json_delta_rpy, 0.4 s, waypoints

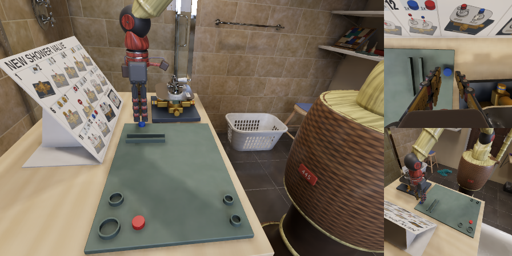R 648 -311 62, 0 0 -100, -2 -100 0, 35. Camera 631 310 372, -23 -83 -51, -97 22 8

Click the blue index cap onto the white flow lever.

{"arm": {"position": {"x": -0.3, "y": 0.4, "z": -25.0}, "rotation": {"roll": -0.3, "pitch": -0.1, "yaw": 0.0}, "grip": 0.25}}
